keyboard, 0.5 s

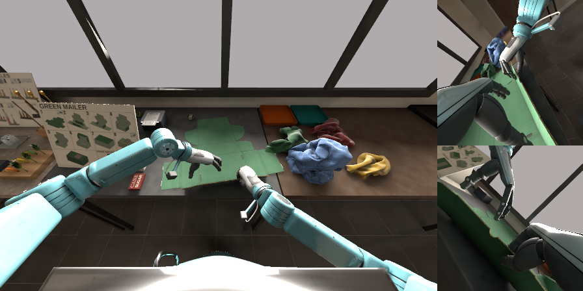R 91 547 296, -13 90 41, -28 -43 86, 0, tips 17 41 124, 21 53 125, 5 52 124. L -54 509 306, 0 100 0, -95 0 -31, 96, tips 16 12 123, 21 -105 124, 4 -107 126. Base. Head 0 49. Camera 1452, 0 75 66, 100 0 0

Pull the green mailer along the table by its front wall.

R> a24 s6 q1
